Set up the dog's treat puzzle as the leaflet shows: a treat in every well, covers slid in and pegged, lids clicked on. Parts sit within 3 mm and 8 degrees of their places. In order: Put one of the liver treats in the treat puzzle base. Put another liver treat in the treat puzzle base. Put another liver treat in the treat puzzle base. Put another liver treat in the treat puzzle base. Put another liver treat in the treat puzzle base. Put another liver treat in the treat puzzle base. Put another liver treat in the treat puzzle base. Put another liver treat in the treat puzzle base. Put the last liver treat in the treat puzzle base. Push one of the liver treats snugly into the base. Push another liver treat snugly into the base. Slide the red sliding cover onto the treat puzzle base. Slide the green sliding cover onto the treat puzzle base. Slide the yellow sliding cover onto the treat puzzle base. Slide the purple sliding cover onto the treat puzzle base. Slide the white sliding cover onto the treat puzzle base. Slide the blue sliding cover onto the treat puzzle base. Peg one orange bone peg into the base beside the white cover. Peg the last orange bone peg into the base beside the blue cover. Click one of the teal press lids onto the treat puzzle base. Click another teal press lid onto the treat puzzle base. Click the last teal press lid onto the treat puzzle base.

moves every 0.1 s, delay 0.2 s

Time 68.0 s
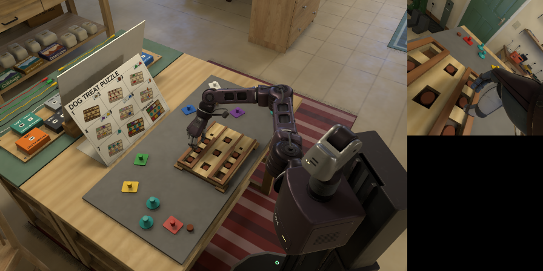C547 R498755481500600500438501422035t513516604i520563605m505563605r492534555l482533549e570703488

B506509472
B510514456
B513518443
B516522433
B517524427
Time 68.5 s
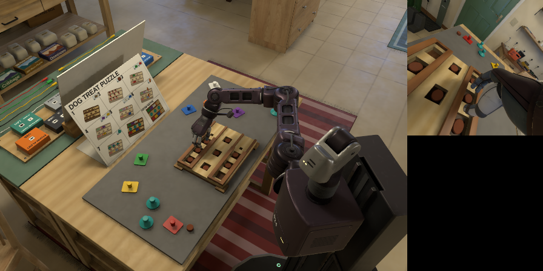C547 R504755483500600500433501426035t513516604i520563605m505563605r492534555l482533550e576703485

B518525423
B518525422
B518523425
B517522431
B514519442
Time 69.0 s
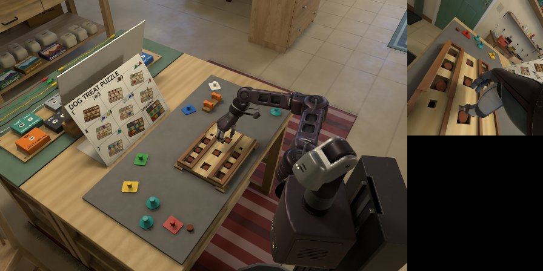C547 R530755488500600500416499446035t513516604i520563605m505563605r492534555l482533550e597703471

B510516455
B506511469
B503505484
hold
hold
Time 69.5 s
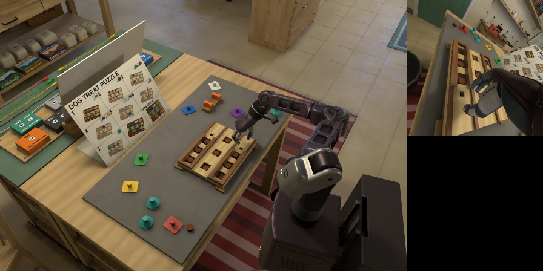C547 R545755486500600500407500463035t513516604i520563605m505563605r492534555l482533550e609703457

hold
hold
R494495492500498500500t500497500i500502500m500502500
R488490484500496500500t500496500i500504500m500504500
R479490470500493500500
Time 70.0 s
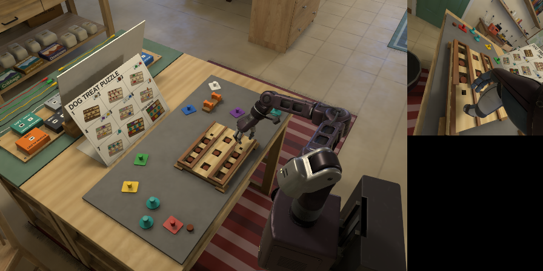C547 R546755486500600500407500464035t513516604i520563605m505563605r492534555l482533550e610703457

R472494458500490500500
R468498450500488500500
R468500448500488500500e508500494
R469502448500488500500e506500496
R469502450499488500500e500500500
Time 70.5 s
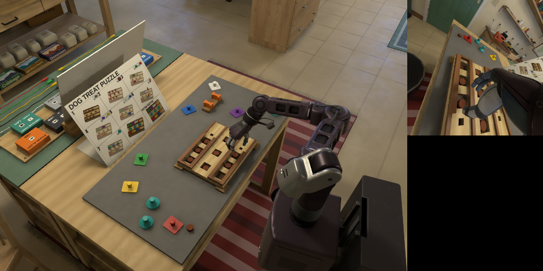C547 R537751471500600501412501452043t513512604i520567605m505567605r492534555l482533550e609701458

R468501450499488500500e495499503
R467501451499488500500e490499506
R467501449500488500500e485499508
R468502448500488500500
R469501448499488501500
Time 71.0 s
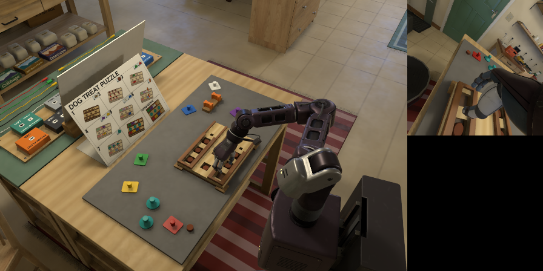C547 R522751446501600501424501435043t513512604i520567605m505567605r492534555l482533550e597700465

R469500448499488501500
R468500449499488501500
R467502450500488500500
R467503451500488500500e449495501
R468506452500488500500e446494496
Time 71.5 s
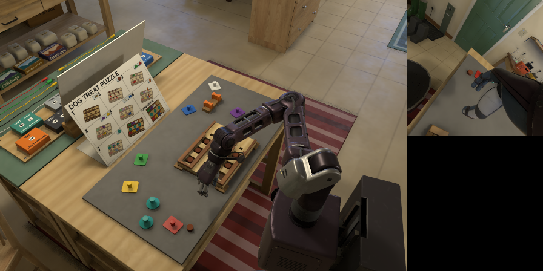C547 R507751421500600501438501421043t513512604i520567605m505567605r492534555l482533550e571699472

R470515457499488500500
R474525465500489500500
R482529479500492500500
R490527491500495501500
R496517499500497501500
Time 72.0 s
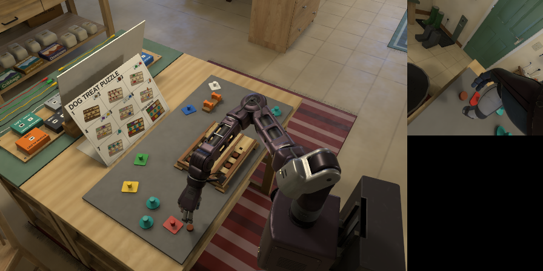C547 R493756398500600501455501411043t513512604i520567605m505567605r492534555l482533550e539700468

R498508501
hold
hold
R497502502
R498505503500500499500
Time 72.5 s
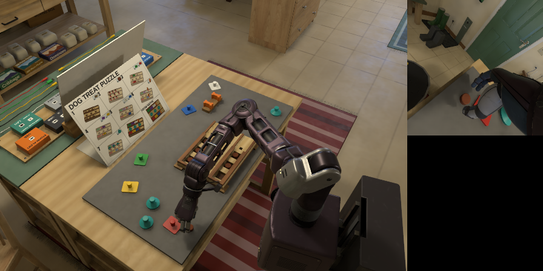C547 R491762395499600501460501408043t513512604i520567605m505567605r492534555l482533550e535703466

R498510504
R499515504
R499517503
R498515503t500513500i500488500m500489500
R498511502
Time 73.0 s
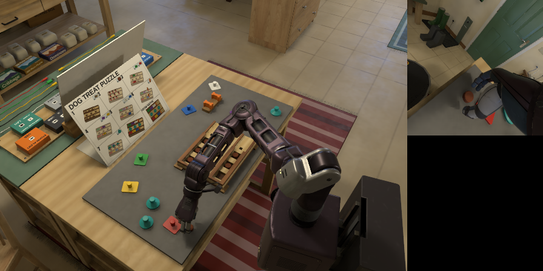C547 R492767396500600501460501408043t513512604i520567605m505567605r492534555l482533550e535705466

Rt500512500i499487500m500488500
Rt500502500i499498500m500499500
R497502502t500506498i499497499m500498499r500500499l500500499
Rt501512496i499495498m500496498r500500497l500500498
Rt501512496i499494498m499495498
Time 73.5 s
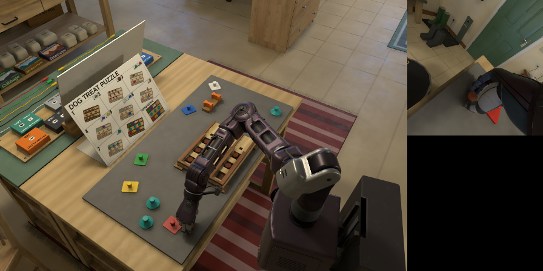C547 R492769396500600501460501408021t513522605i520556606m506557605r492534555l482533550e535706466

Rt501512497i499493498m499493498l501500498
R498495502r500500498l501500498
R499484504500501499500r500500498
R503473512500502499500r500500498l500500498
R510470524500503499500
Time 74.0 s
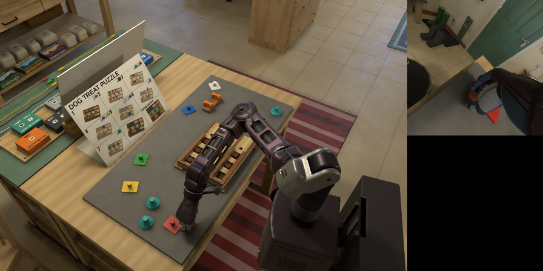C547 R492768397500600501460501408018t513524604i520555605m505556605r492534552l483533546e535706466

R517475537500504500500r500500498l500500498
R523486548500504500500
R527495554500504499500
R528500556500504499500r500501498l500501499
R528502556500505499500
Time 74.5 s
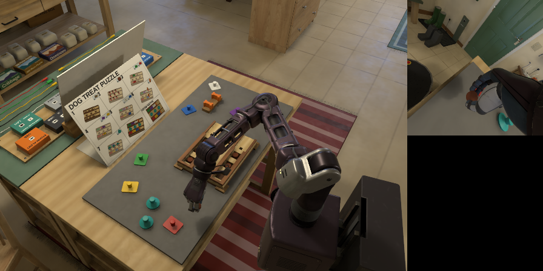C547 R500756412499600500454500411018t513524604i520555605m505556605r492533549l482533544e552700471

R528503555500505499500
R528504555500504499500
R528506553500504499500
R523509544500503499500e553500484
R515514530501503499500t500512496r500501499l500501499
